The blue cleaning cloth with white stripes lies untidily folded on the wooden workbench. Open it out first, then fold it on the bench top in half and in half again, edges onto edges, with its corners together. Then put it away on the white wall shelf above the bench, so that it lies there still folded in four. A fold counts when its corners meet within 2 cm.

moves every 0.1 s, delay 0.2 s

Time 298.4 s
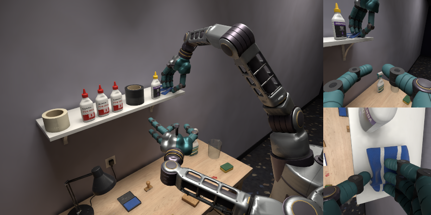C525 R515627600468593518440465572032t500469732i537529735m500529734r463530735e578534479 L525649501521496598598499479023t500527732i537336707m500476734r463336707e608655368

Ri500495500m500496500
Rt500504500i500495500m500496500r500495500
Rt500504500i500495500m500496500r500495500
Rt500504500i500495500m500496500r500495500
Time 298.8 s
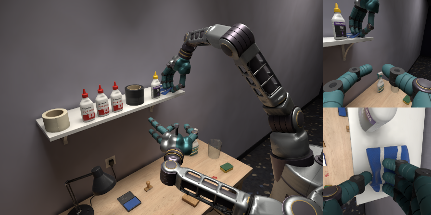C525 R515628600467593518440465572024t500473732i537525735m500526734r463525735e578534479 L525649501521496598598499479023t500527732i537336707m500476734r463336707e608655368

Rt500504500i500495500m500496500r500495500
Rt500504500i500495500m500496500r500495500
Rt500504500i500495500m500496500r500495500
Rt500504500i500495500m500496500r500495500
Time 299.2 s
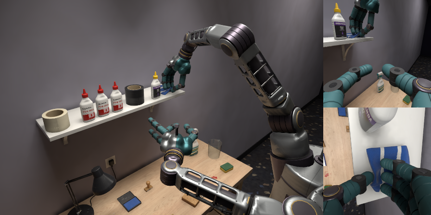C525 R515627600467593518440465572016t500477732i537519735m500521734r463520735e578534479 L525649501521496598598499479023t500527732i537336707m500476734r463336707e608655368

Rt500504500i500495500m500496500r500495500
Rt500504500i500494500m500496500r500495500
Rt500504500i500494500m500496500r500495500
Rt500504500i500494500m500496500r500495500
